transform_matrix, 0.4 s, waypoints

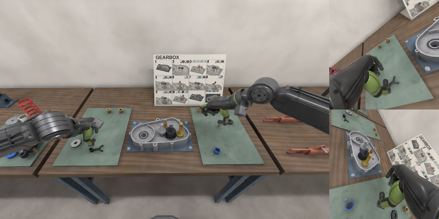R 488 -205 121, 0 0 -100, 68 74 0, 30, tips 15 16 107, 16 78 107, 6 43 74, -10 40 66, -21 39 59. L 429 290 77, -2 -1 -100, -99 -14 2, 17, tips 17 -25 106, 17 -70 107, 6 -44 75, -10 -40 66, -21 -39 60. Base. Head 0 43. Camera 105 0 543, 73 0 -68, 0 -100 0
right matrix: -0.738 0.675 0.000 0.488 0.675 0.738 0.001 -0.205 0.001 0.001 -1.000 0.121; gripper: 0.030; thumb: 0.015 0.016 0.107; index: 0.016 0.078 0.107; middle: 0.006 0.043 0.074; ring: -0.010 0.040 0.066; little: -0.021 0.039 0.059
left matrix: 0.139 -0.990 -0.020 0.429 -0.990 -0.139 -0.011 0.290 0.008 0.021 -1.000 0.077; gripper: 0.017; thumb: 0.017 -0.025 0.106; index: 0.017 -0.070 0.107; middle: 0.006 -0.044 0.075; ring: -0.010 -0.040 0.066; little: -0.021 -0.039 0.060
base: 0.000 0.000 0.000
head: -0.001 0.751

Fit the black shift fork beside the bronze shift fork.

right matrix: -0.770 0.638 -0.002 0.490 0.638 0.770 0.001 -0.217 0.002 0.000 -1.000 0.119; gripper: 0.031; index: 0.017 0.078 0.107; little: -0.021 0.039 0.060
left matrix: 0.415 -0.910 -0.029 0.419 -0.910 -0.414 -0.013 0.315 0.000 0.032 -0.999 0.057; gripper: 0.018; thumb: 0.018 -0.024 0.106; index: 0.018 -0.070 0.107; ring: -0.010 -0.041 0.065
base: 0.000 0.001 0.001
head: 0.001 0.751
